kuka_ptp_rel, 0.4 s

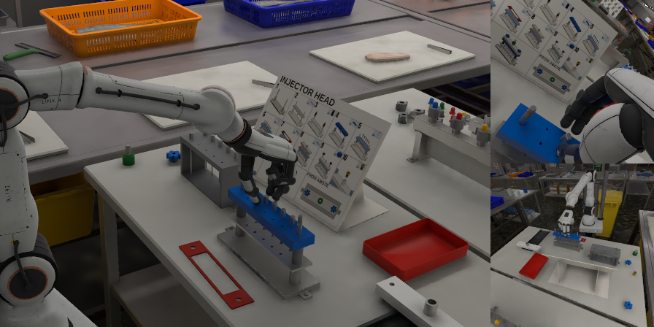R joints 18 -7 115 -1 36 -23, 592 -135 1012, 8 -3 -100, 98 -18 9, 23, tips 21 42 177, 33 86 178, 9 87 178, -14 58 92, -31 56 82. Torso joints 401. Base. Camera -425 -1088 1811, 62 63 -46, 72 -69 4

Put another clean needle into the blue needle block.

PTP_REL {A1 0.17, A2 -1.00, A3 -3.54, A4 -2.24, A5 5.28, A6 -0.53}
GRIP(23.1)
SET_thumb({thumb_x 0.2, thumb_y 5.9, thumb_z -0.2})
SET_ring({ring_x 0.0, ring_y -1.1, ring_z 1.4})
SET_little({little_x 0.4, little_y -0.5, little_z 1.1})
